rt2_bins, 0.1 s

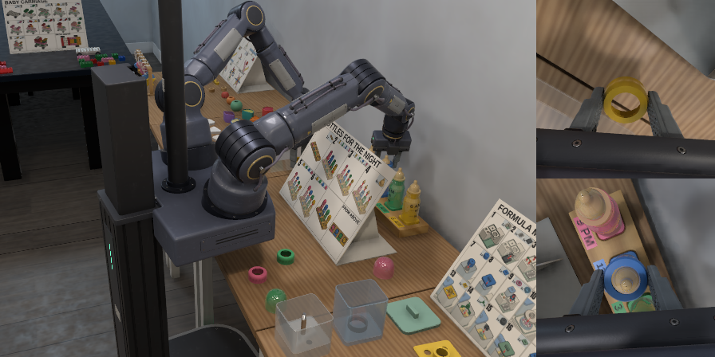R 658 -12 138, 13 27 -95, 89 -45 0, 48. L 493 235 70, 0 0 -100, -93 -38 0, 48. Base. Camera -490 -1265 954, 44 76 -47, 87 -49 3

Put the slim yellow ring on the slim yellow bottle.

0 128 128 128 129 128 128 111 130 128 131 128 128 128 162 128 128 128
